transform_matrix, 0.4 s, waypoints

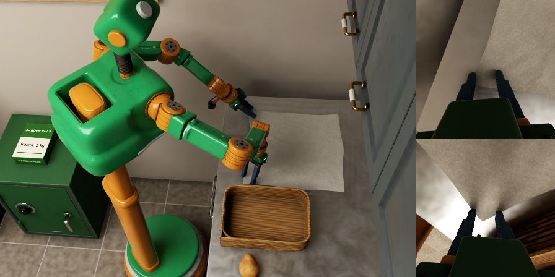R 258 -318 16, -22 -2 -98, 10 -100 0, 32. L 471 -101 16, 53 -26 -81, -45 -89 0, 32. Camera -345 -962 1394, 35 50 -79, 78 -63 -6
right matrix: 0.972 0.096 -0.215 0.258 0.095 -0.995 -0.017 -0.318 -0.216 -0.004 -0.976 0.016; gripper: 0.032
left matrix: 0.724 -0.447 0.526 0.471 -0.362 -0.895 -0.262 -0.101 0.587 -0.001 -0.809 0.016; gripper: 0.032

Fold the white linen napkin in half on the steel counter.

right matrix: 0.973 0.096 -0.209 0.257 0.095 -0.995 -0.018 -0.318 -0.210 -0.002 -0.978 0.014
left matrix: 0.725 -0.447 0.524 0.469 -0.365 -0.894 -0.259 -0.101 0.584 -0.003 -0.811 0.012
